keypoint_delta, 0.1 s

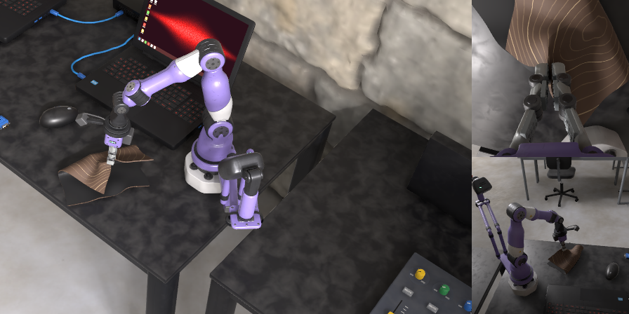R -159 1402 1263, -12 99 2, 13 0 99, 3. Camera 2234, 9 73 68, 99 -12 0

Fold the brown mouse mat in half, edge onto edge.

R493474527499499492499501482
